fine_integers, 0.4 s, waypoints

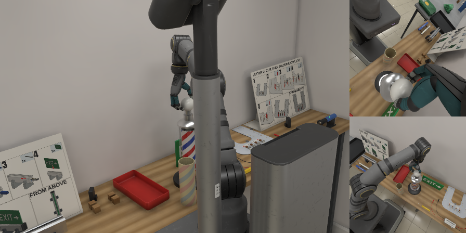R 456 -193 338, -1 -49 -87, 0 87 -49, 43, tips 12 11 105, 18 67 105, 4 66 105. Base. Camera -574 607 831, 75 -54 -39, -60 -80 -6
45576,-19260,33783,-24,-30333,7899,4319,1232,1082,10453,1780,6709,10519,358,6614,10498,0,0,0

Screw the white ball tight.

46080,-19321,33676,-14521,-24097,6212,2923,1394,2359,10333,1771,6086,10526,358,6315,10501,1,1,1
